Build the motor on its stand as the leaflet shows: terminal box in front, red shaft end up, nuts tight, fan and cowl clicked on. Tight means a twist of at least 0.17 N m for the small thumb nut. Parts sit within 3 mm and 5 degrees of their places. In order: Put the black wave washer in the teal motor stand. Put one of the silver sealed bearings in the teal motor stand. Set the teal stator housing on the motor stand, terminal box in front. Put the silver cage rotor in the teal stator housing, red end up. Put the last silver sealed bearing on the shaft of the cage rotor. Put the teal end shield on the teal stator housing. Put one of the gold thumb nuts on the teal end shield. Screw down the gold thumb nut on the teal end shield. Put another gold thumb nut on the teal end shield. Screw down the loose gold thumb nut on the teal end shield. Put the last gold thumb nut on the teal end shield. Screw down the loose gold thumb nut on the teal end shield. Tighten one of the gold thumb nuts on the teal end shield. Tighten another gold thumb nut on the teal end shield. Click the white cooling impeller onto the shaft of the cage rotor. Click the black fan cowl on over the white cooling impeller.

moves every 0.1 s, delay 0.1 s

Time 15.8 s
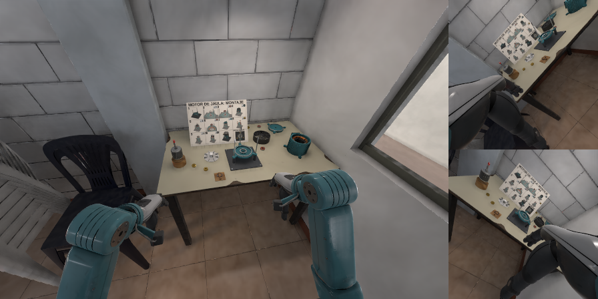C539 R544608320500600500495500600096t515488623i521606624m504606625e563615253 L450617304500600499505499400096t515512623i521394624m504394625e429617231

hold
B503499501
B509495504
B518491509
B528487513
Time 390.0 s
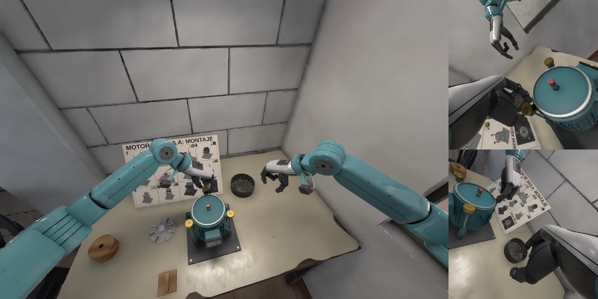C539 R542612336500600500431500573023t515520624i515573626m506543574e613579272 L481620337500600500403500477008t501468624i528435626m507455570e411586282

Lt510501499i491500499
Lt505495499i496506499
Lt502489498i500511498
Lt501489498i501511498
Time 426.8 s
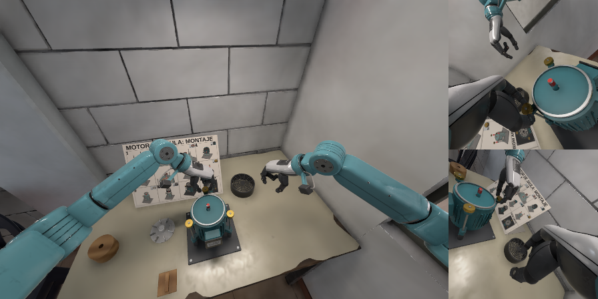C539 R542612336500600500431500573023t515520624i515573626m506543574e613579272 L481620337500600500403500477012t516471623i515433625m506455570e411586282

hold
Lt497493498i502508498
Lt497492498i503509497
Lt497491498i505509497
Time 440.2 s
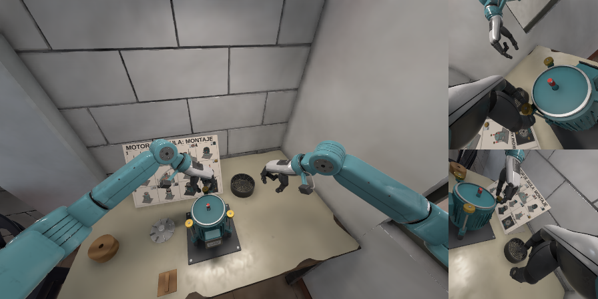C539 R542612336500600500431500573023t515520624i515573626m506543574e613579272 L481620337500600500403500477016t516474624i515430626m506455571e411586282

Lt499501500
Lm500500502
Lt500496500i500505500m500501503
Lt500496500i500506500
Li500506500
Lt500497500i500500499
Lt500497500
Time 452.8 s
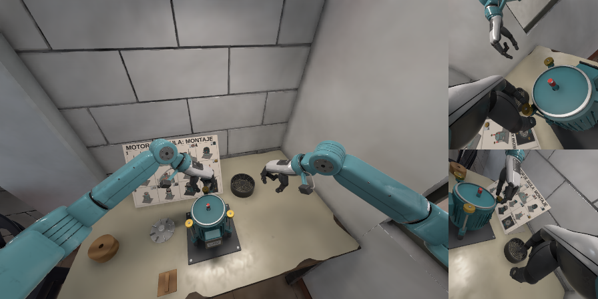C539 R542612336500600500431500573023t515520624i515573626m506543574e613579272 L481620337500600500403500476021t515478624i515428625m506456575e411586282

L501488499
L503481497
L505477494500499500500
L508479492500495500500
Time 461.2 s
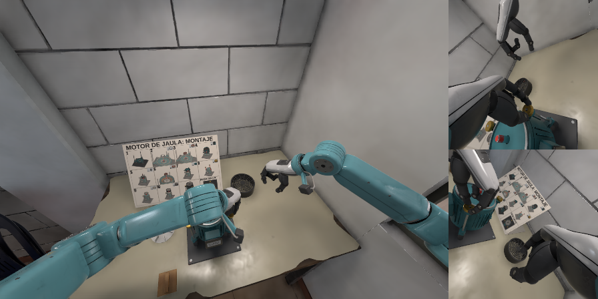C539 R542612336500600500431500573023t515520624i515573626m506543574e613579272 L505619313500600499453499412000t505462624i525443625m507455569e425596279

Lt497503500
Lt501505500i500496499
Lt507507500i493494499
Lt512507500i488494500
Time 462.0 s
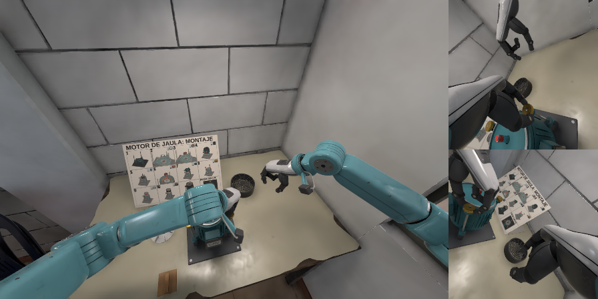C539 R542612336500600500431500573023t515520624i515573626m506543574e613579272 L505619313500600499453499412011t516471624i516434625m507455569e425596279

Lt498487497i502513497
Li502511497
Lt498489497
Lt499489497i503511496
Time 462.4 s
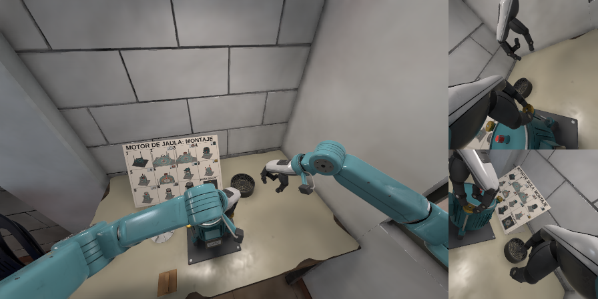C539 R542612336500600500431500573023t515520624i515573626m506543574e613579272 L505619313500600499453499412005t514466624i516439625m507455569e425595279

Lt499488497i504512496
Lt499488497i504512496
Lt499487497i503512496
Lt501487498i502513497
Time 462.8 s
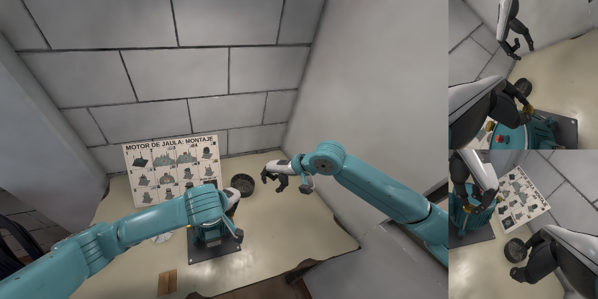C539 R542612336500600500431500573023t515520624i515573626m506543574e613579272 L505619313500600499453499412003t509465623i520440625m507455569e425596279

Lt502487498
Lt498498500i503503500
Lt497501500i504500499
Lt496502500i504498499
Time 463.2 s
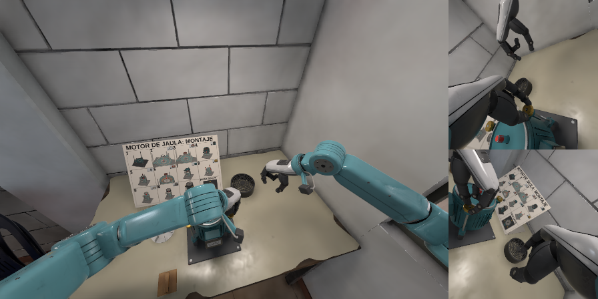C539 R542612336500600500431500573023t515520624i515573626m506543574e613579272 L505619313500600499453499412000t504462624i525442626m507455569e425596279

Lt499503500i502497500
Lt504506500i496495500
Lt511507500i490494500
Lt513506500i487495500
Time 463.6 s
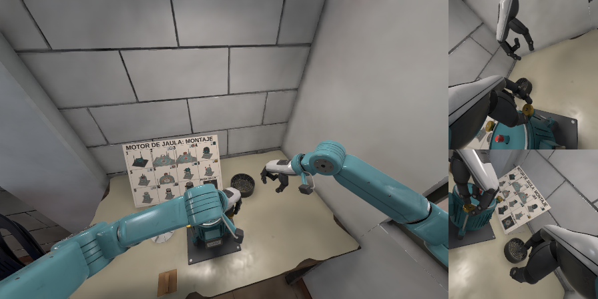C539 R542612336500600500431500573023t515520624i515574626m506543574e613579272 L505619313500600499453499412004t503466624i528439625m507455569e425596279

Lt510501500i491499500
Lt505495499i496506499
Lt502489498i500512498
Lt501486497i502514497
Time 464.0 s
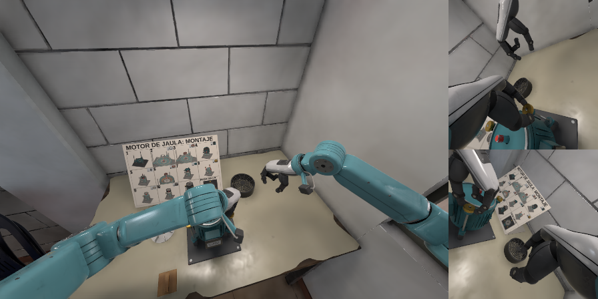C539 R542612336500600500431500573023t515520624i515573626m506543574e613579272 L505619313500600499453499412010t515470624i515435625m507455569e425596279

Lt499487497
Li503514496
Lt498486496i503515496
Lt498485496i504515495
Lt497484496i504515495
Li503513496
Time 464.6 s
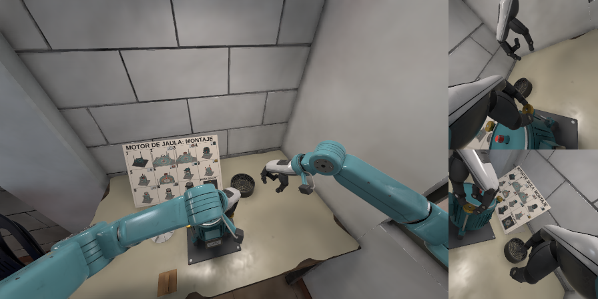C539 R542612336500600500431500573023t515520624i515573626m506543574e613579272 L505619313500600499453499412005t512467624i518439625m507455569e425596279

Lt500487498i503512497
Lt501487498i502513497
Lt502487498
Lt497499500i502501500
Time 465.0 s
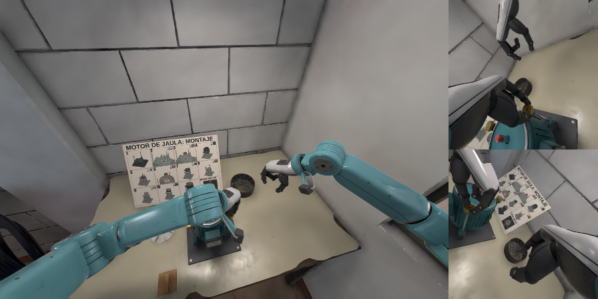C539 R542612336500600500431500573023t515520624i515573626m506543574e613579272 L505619313500600499453499412000t506463624i524442625m507455569e425596279

Lt496502500i504498500
Lt497504500i503497500
Lt502505500i499495500
Lt508507500i492493500
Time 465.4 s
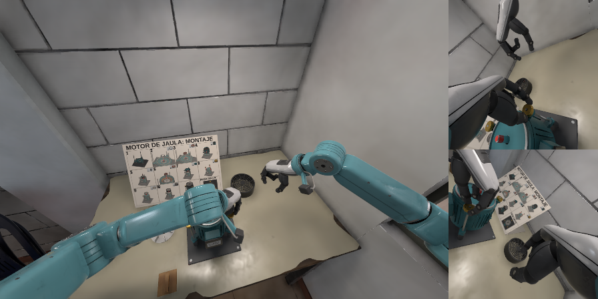C539 R542612336500600500431500573023t515520624i515573626m506543574e613579272 L505619313500600499453499412001t502464624i529441625m507455569e425596279

Lt513507500i487494500
Lt512503500i489498500
Lt508497499i494504499
Lt503490498i499510498
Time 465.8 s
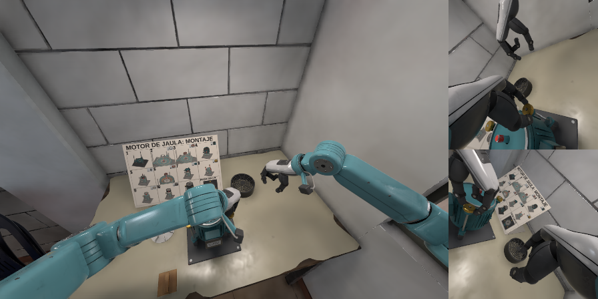C539 R542612336500600500431500573023t515520624i515573626m506543574e613579272 L505619313500600499453499412012t513471624i517434626m507455569e425596279

Lt502486497i502514497
Lt499486497i502515496
hold
Lt498486497i503514496
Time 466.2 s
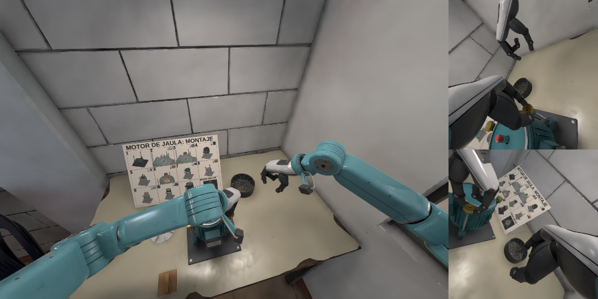C539 R542612336500600500431500573023t515520624i515573626m506543574e613579272 L505619313500600499453499412009t514470624i515435626m507455569e425596279

Lt498486496i504515496
Lt498485496i505515496
Lt498484496i504516495
Li503516495
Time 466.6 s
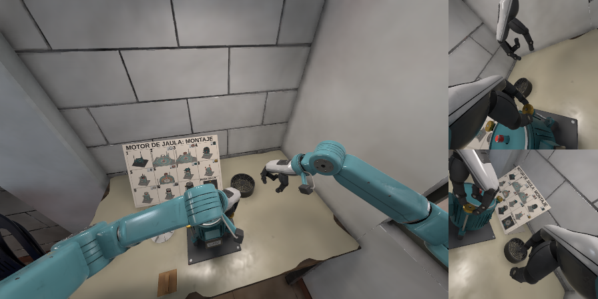C539 R542612336500600500431500573023t515520624i515573626m506543574e613579272 L505619313500600499453499412008t511469624i520436626m507455569e425596279

Lt500485497i502514496
Lt501487498i500513497
Lt497498500i503502500
Lt496501500i504499500
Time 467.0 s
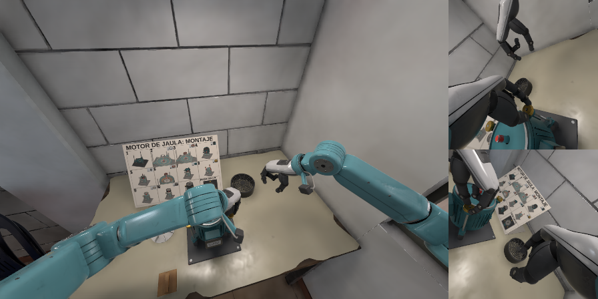C539 R542612336500600500431500573023t515520624i515573626m506543574e613579272 L505619313500600499453499412000t505463624i525442626m507455569e425596279

Lt496502500i504498499
Lt499504500i500496499
Lt506506500i495494500
Lt512507500i489494500
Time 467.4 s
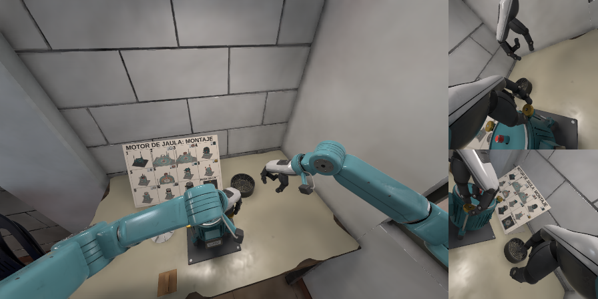C539 R542612336500600500431500573023t515520624i515574626m506543574e613579272 L505619313500600499453499412003t502465624i528439625m507455569e425596279

Lt513505500i488496500
Lt509500500i492501500
Lt505493499i497507499
Lt502487497i501513497
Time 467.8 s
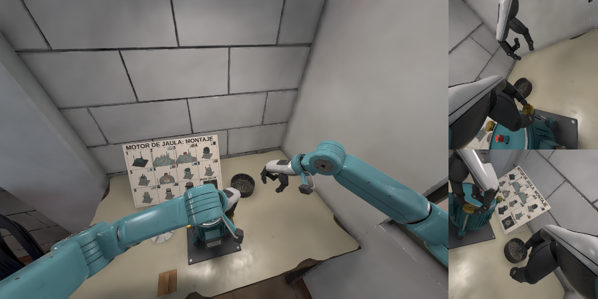C539 R542612336500600500431500573023t515520624i515574626m506543574e613579272 L505619313500600499453499412012t515471624i515434625m507455569e425596279

Lt501486497i502515497
Lt499487497
Lt498487496i503514496
Lt498486496i504514496
Lt497485496i504515495
Lt498484496i504515495
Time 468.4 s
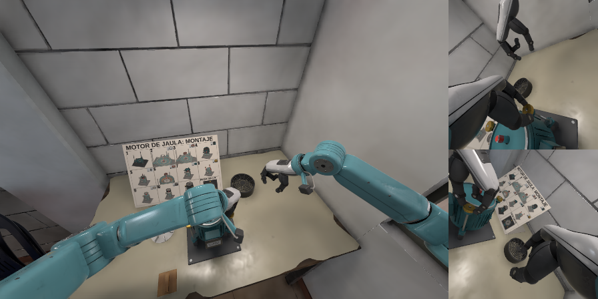C539 R542612336500600500431500573023t515520624i515574626m506543574e613579272 L505619313500600499453499412009t513470624i517436626m507455569e425596279

Li503514496
Lt500486497i503513496
Lt501487498i501513497
Lt502487498
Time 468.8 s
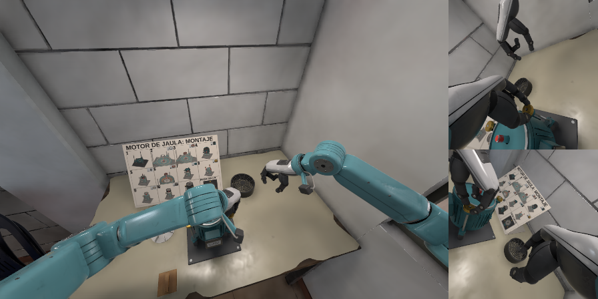C539 R542612336500600500431500573023t515520624i515573626m506543574e613579272 L505619313500600499453499412001t508464623i523441625m507455569e425596279

Lt496500500i503500500
Lt496502500i505498499
Lt498503500i503497499
Lt503506500i497495500
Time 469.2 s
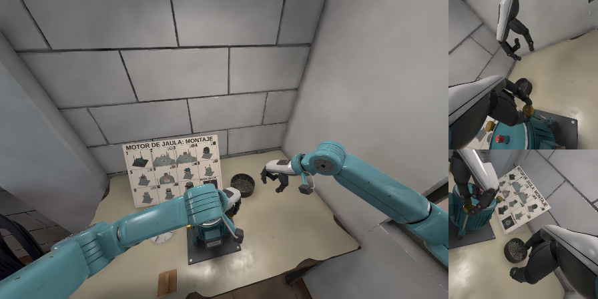C539 R542612336500600500431500573023t515520624i515574626m506543574e613579272 L505619313500600499453499412000t502463624i528442625m507455569e425596279

Lt510507500i491493500
Lt513506500i487494500
Lt511502500i490498500
Lt506496499i495505499
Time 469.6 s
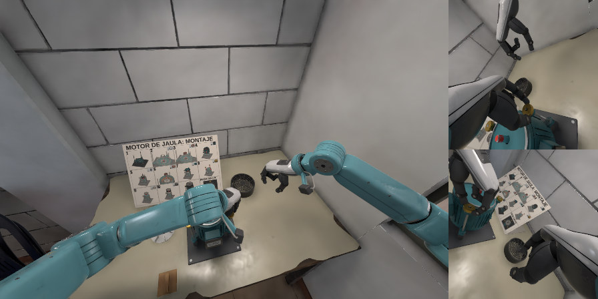C539 R542612336500600500431500573023t515520624i515573626m506543574e613579272 L505619313500600499453499412010t510470624i520434625m507455569e425596279

Lt503490498i500511498
Lt501487497i502514497
Lt499487497
Lt498487497i502514497
Li503514496
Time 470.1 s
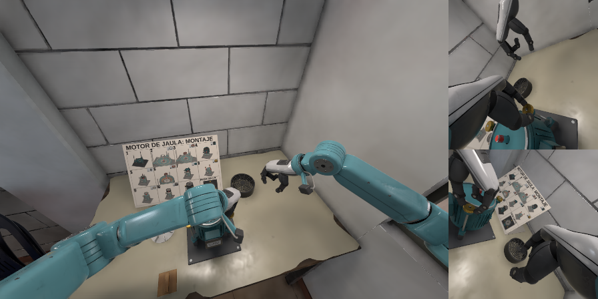C539 R542612336500600500431500573023t515520624i515574626m506543574e613579272 L505619313500600499453499412009t515469624i515436625m507455569e425596279

Lt498486497i504515496
Lt498485496i505515495
Lt498486497i504513496
Lt499486497i503512496
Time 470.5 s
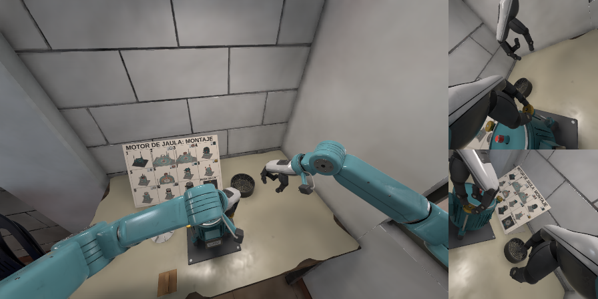C539 R542612336500600500431500573023t515520624i515573626m506543574e613579272 L505619313500600499453499412003t510466624i520440625m507455569e425596279

Li501512497
Lt502487498i500512497
Lt497499500i503502500
Lt496501500i505499500
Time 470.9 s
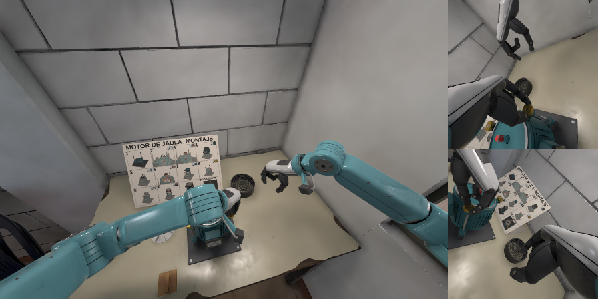C539 R542612336500600500431500573023t515520624i515574626m506543574e613579272 L505619313500600499453499412000t505462624i525442626m507455569e425596279

Lt497502500i504498500
Lt501505500i500496500
Lt507506500i493494500
Lt513507500i488494500
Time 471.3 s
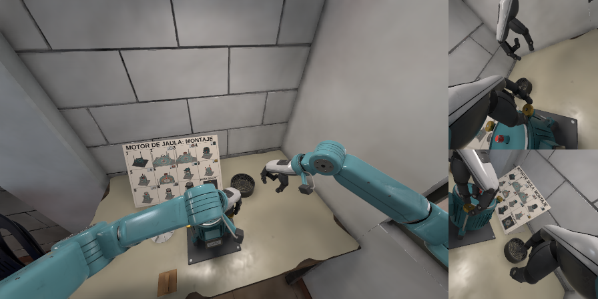C539 R542612336500600500431500573023t515520624i515574626m506543574e613579272 L505619313500600499453499412004t502466624i528439625m507455569e425595279

Lt513505500i488496500
Lt508499499i493502499
Lt504492498i498508498
Lt501487497i501513497
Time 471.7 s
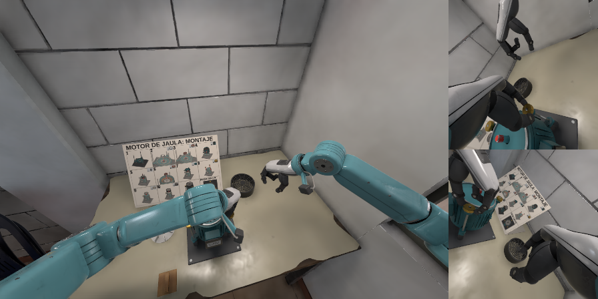C539 R542612336500600500431500573023t515520624i515574626m506543574e613579272 L505619313500600499453499412010t516470623i515435625m507455569e425596279

Lt498488497i502513497
hold
Lt497490498
Lt498489498i503511497
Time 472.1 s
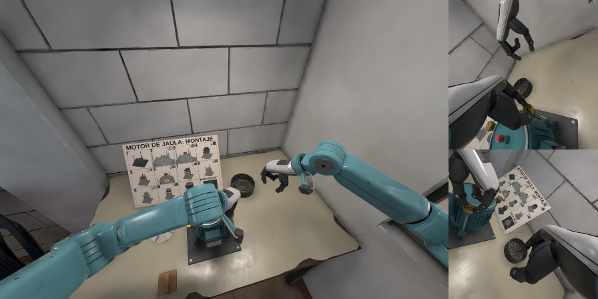C539 R542612336500600500431500573023t515520624i515574626m506543574e613579272 L505619313500600499453499412004t514466623i516439625m507455569e425595279

Lt498488497i504512496
Li504512496
Lt499487497i504513496
Lt499490499
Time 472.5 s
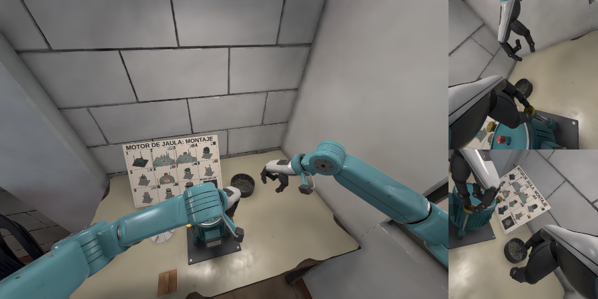C539 R542612336500600500431500573023t515520624i515574626m506543574e613579272 L505618313500600500453500412000t510462622i520443624m507455569e425595279

Li501509498
Lt495502501i503499501
Lt494504501i505497501
Lt493507501i506495501
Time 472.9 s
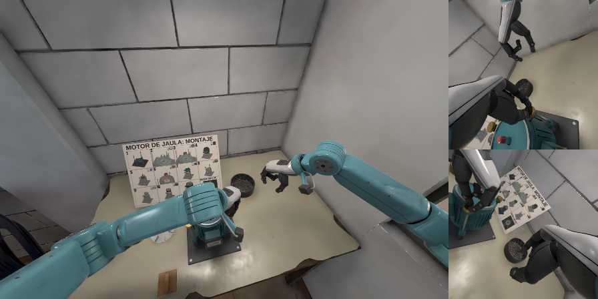C539 R542612336500600500431500573023t515520624i515574626m506543574e613579272 L505618313500600500453500412000t506459623i524446624m507455569e425595279

Lt497507500i503494500
L499504501500500501500t504507500i496493500
Lt511507500i490493500
Lt514506500i487495500
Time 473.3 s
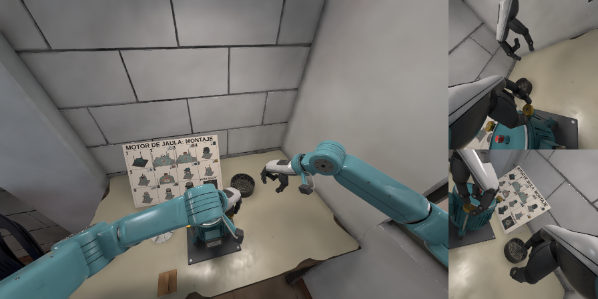C539 R542612336500600500431500573023t515520624i515574626m506543574e613579272 L505619313499600499452499412006t504467624i526437625m507455569e425595279

Lt511501500i491500500
Lt506495499i497506499
Lt502488498i501512498
Lt501486497i502514497
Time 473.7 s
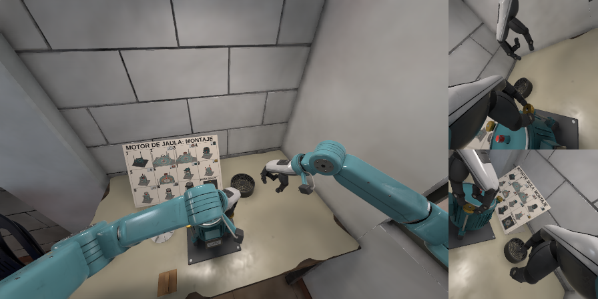C539 R542612336500600500431500573023t515520624i515574626m506543574e613579272 L505619313499600500453499412008t516469624i516436625m507455569e425595279

Lt498489497
Lt497489497
L501501500t496489497i502511496
Li504511496
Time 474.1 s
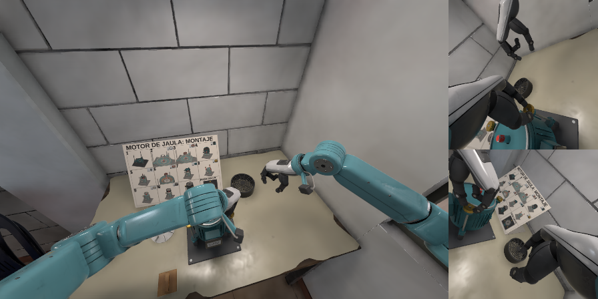C539 R542612336500600500431500573023t515520624i515574626m506543574e613579272 L505619313500600500453499412004t514466623i516439625m507455569e425595279

Lt498489497i505512496
Lt498490498
Li502509498
Lt499491499i501509498
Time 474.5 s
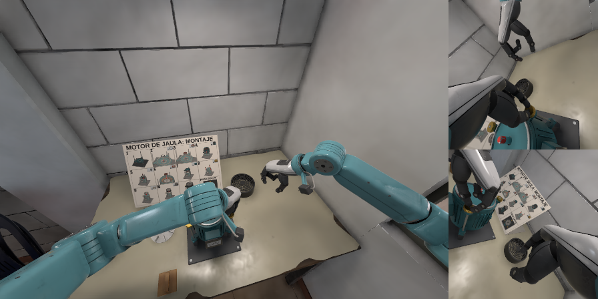C539 R542612336500600500431500573023t515520624i515574626m506543574e613579272 L505618313500600500453500412000t510460622i521444624m507455569e425595280

hold
Lt494505501i504497501
L500501501500500500500
hold
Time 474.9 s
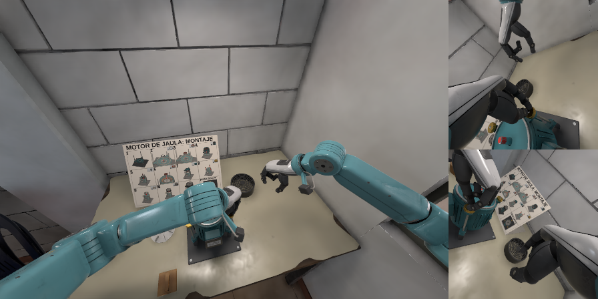C539 R542612336500600500431500573023t515520624i516574626m506543574e613579273 L505617313500600500453500412000t506456622i524449623m507455569e425595280

hold
hold
hold
Lt504503501i497497501m500500501
